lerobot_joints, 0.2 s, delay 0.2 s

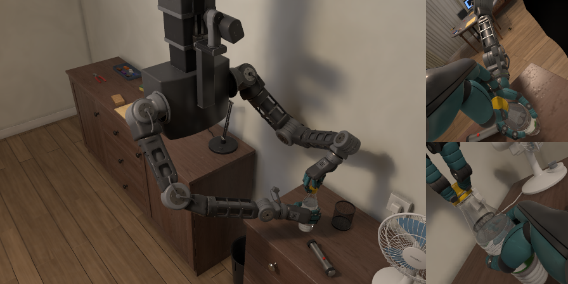R joints 41 8 -77 69 -147 3 -93, 510 226 961, -15 92 -35, 99 16 0, 37, tips 15 21 123, 21 71 124, 5 75 124, -13 80 121. L joints 35 23 -14 89 72 -113 -75, 511 210 1076, 0 -1 -100, 29 96 -1, 22, tips 16 -26 124, 25 -62 125, 5 -64 125, -10 -43 55. Torso joints 567. Base. Camera 1185 -816 2107, -64 51 -57, 62 78 0
{"right_j1.pos": 40.6, "right_j2.pos": 7.5, "right_j3.pos": -77.2, "right_j4.pos": 68.6, "right_j5.pos": -146.8, "right_j6.pos": 2.8, "right_j7.pos": -93.2, "right_grip.pos": 39, "right_thumb_x.pos": 15.3, "right_thumb_y.pos": 20.6, "right_thumb_z.pos": 123.1, "right_index_x.pos": 21.3, "right_index_y.pos": 71.0, "right_index_z.pos": 124.1, "right_middle_x.pos": 4.9, "right_middle_y.pos": 74.7, "right_middle_z.pos": 124.4, "right_ring_x.pos": -12.5, "right_ring_y.pos": 80.2, "right_ring_z.pos": 121.3, "left_j1.pos": 34.8, "left_j2.pos": 23.2, "left_j3.pos": -13.6, "left_j4.pos": 89.0, "left_j5.pos": 72.0, "left_j6.pos": -113.1, "left_j7.pos": -74.9, "left_grip.pos": 23, "left_thumb_x.pos": 16.1, "left_thumb_y.pos": -26.3, "left_thumb_z.pos": 123.7, "left_index_x.pos": 24.6, "left_index_y.pos": -61.6, "left_index_z.pos": 124.8, "left_middle_x.pos": 4.7, "left_middle_y.pos": -64.5, "left_middle_z.pos": 124.9, "left_ring_x.pos": -9.9, "left_ring_y.pos": -43.0, "left_ring_z.pos": 55.2, "t1.pos": 567.2, "forward.pos": 0.0, "left.pos": 0.0, "turn_left.pos": 0.0}

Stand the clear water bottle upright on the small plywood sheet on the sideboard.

{"right_j1.pos": 41.3, "right_j2.pos": 7.7, "right_j3.pos": -78.2, "right_j4.pos": 68.5, "right_j5.pos": -146.2, "right_j6.pos": 2.3, "right_j7.pos": -92.8, "right_grip.pos": 23, "right_thumb_x.pos": 16.8, "right_thumb_y.pos": 58.6, "right_thumb_z.pos": 109.5, "right_index_x.pos": 20.5, "right_index_y.pos": 49.8, "right_index_z.pos": 118.0, "right_middle_x.pos": 4.2, "right_middle_y.pos": 63.8, "right_middle_z.pos": 121.3, "right_ring_x.pos": -11.9, "right_ring_y.pos": 72.6, "right_ring_z.pos": 120.8, "left_j1.pos": 34.9, "left_j2.pos": 23.2, "left_j3.pos": -13.7, "left_j4.pos": 88.9, "left_j5.pos": 72.1, "left_j6.pos": -113.4, "left_j7.pos": -75.1, "left_grip.pos": 48, "left_thumb_x.pos": 15.1, "left_thumb_y.pos": -10.1, "left_thumb_z.pos": 123.9, "left_index_x.pos": 24.9, "left_index_y.pos": -81.4, "left_index_z.pos": 125.1, "left_middle_x.pos": 4.8, "left_middle_y.pos": -83.0, "left_middle_z.pos": 125.1, "left_ring_x.pos": -9.9, "left_ring_y.pos": -41.5, "left_ring_z.pos": 59.7, "t1.pos": 567.2, "forward.pos": 0.0, "left.pos": 0.0, "turn_left.pos": 0.0}
